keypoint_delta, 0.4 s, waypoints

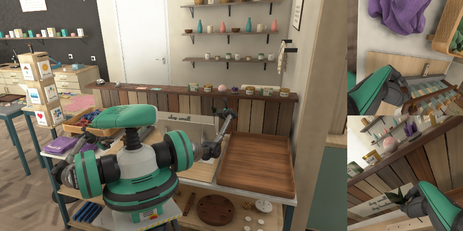R 267 713 1630, -73 43 53, 63 10 77, 0, tips 15 39 125, 17 54 126, 6 44 70, -10 40 62, -21 39 56. L -474 807 1474, 80 9 60, 23 -96 -16, 7, tips 15 -31 125, 16 -62 125, 6 -44 74, -10 -40 66, -21 -39 59. Base. Camera 924, -2 40 92, 100 5 0

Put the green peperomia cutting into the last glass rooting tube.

R480396445473493447463493453t501504499i501496499m500500501r500500500l500500501 L500500500501496499499504501t500500500i500500500m500500500r500500500l500500500 B500500500
